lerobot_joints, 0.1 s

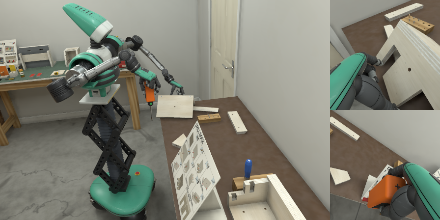R joints 54 94 -30 124 -92 75 -152, 402 -345 418, 0 -1 -100, 100 9 0, 34, tips 2 19 123, 24 65 125, 7 70 126, -10 43 55, -22 42 51. L joints 77 74 -119 96 125 -6 -9, 445 305 60, -1 -46 -89, -100 2 0, 72, tips 15 12 123, 15 -106 124, 7 -44 74, -10 -40 66, -21 -39 59. Torso joints 398. Base. Camera 707 -1539 971, -17 86 -48, 98 15 -8
{"right_j1.pos": 53.9, "right_j2.pos": 94.1, "right_j3.pos": -30.4, "right_j4.pos": 123.9, "right_j5.pos": -92.4, "right_j6.pos": 75.0, "right_j7.pos": -152.1, "right_grip.pos": 36, "right_thumb_x.pos": 2.3, "right_thumb_y.pos": 18.6, "right_thumb_z.pos": 123.1, "right_index_x.pos": 23.7, "right_index_y.pos": 65.1, "right_index_z.pos": 124.8, "right_middle_x.pos": 6.9, "right_middle_y.pos": 70.3, "right_middle_z.pos": 125.8, "right_ring_x.pos": -10.4, "right_ring_y.pos": 43.0, "right_ring_z.pos": 55.5, "right_little_x.pos": -22.2, "right_little_y.pos": 42.2, "right_little_z.pos": 50.7, "left_j1.pos": 76.8, "left_j2.pos": 74.2, "left_j3.pos": -118.5, "left_j4.pos": 96.1, "left_j5.pos": 125.1, "left_j6.pos": -6.1, "left_j7.pos": -8.6, "left_grip.pos": 75, "left_thumb_x.pos": 14.8, "left_thumb_y.pos": 12.2, "left_thumb_z.pos": 123.0, "left_index_x.pos": 14.6, "left_index_y.pos": -105.7, "left_index_z.pos": 123.6, "left_middle_x.pos": 6.5, "left_middle_y.pos": -43.6, "left_middle_z.pos": 74.0, "left_ring_x.pos": -10.1, "left_ring_y.pos": -40.3, "left_ring_z.pos": 65.8, "left_little_x.pos": -21.5, "left_little_y.pos": -39.0, "left_little_z.pos": 59.2, "t1.pos": 398.4, "forward.pos": 0.0, "left.pos": 0.0, "turn_left.pos": 0.0}

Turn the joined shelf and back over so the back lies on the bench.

{"right_j1.pos": 54.0, "right_j2.pos": 94.0, "right_j3.pos": -30.2, "right_j4.pos": 123.9, "right_j5.pos": -92.4, "right_j6.pos": 75.3, "right_j7.pos": -152.1, "right_grip.pos": 20, "right_thumb_x.pos": 11.8, "right_thumb_y.pos": 54.2, "right_thumb_z.pos": 113.6, "right_index_x.pos": 21.5, "right_index_y.pos": 49.7, "right_index_z.pos": 119.1, "right_middle_x.pos": 5.4, "right_middle_y.pos": 51.7, "right_middle_z.pos": 118.8, "right_ring_x.pos": -10.7, "right_ring_y.pos": 42.3, "right_ring_z.pos": 56.1, "right_little_x.pos": -21.7, "right_little_y.pos": 42.2, "right_little_z.pos": 50.7, "left_j1.pos": 74.4, "left_j2.pos": 73.5, "left_j3.pos": -116.7, "left_j4.pos": 95.3, "left_j5.pos": 126.0, "left_j6.pos": -5.6, "left_j7.pos": -9.8, "left_grip.pos": 75, "left_thumb_x.pos": 14.8, "left_thumb_y.pos": 12.3, "left_thumb_z.pos": 123.3, "left_index_x.pos": 14.7, "left_index_y.pos": -105.7, "left_index_z.pos": 123.6, "left_middle_x.pos": 6.5, "left_middle_y.pos": -43.6, "left_middle_z.pos": 74.1, "left_ring_x.pos": -10.1, "left_ring_y.pos": -40.4, "left_ring_z.pos": 66.0, "left_little_x.pos": -20.8, "left_little_y.pos": -38.9, "left_little_z.pos": 58.8, "t1.pos": 398.5, "forward.pos": 0.0, "left.pos": 0.1, "turn_left.pos": 0.0}
